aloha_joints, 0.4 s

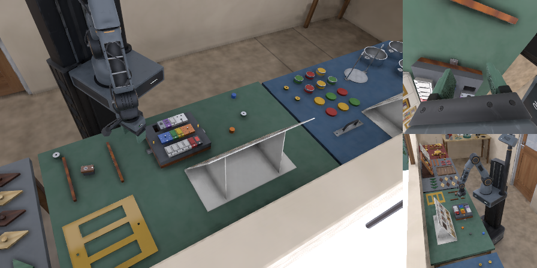R joints 29 23 138 3 19 57, 322 -143 93, 1 1 -100, -100 -3 -1, 64. Torso joints 568. Base. Camera 878 -543 919, -33 53 -78, 80 59 6
[0.509, 0.397, 2.411, 0.050, 0.335, 0.989, 0.68, 0.568, 0.000, 0.000, 0.000]

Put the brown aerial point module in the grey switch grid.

[0.838, 0.493, 2.227, 0.022, 0.423, 0.213, 0.68, 0.568, 0.000, 0.000, 0.000]
